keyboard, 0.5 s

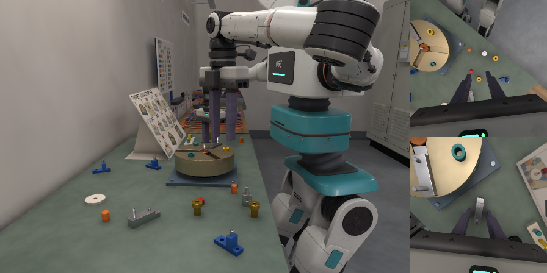R 19 338 1121, 0 100 0, -67 0 74, 45. L 43 168 694, 0 100 0, 64 0 -77, 44. Base. Camera 1192, 0 24 97, 100 1 0

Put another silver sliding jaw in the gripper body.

R> f5 x40
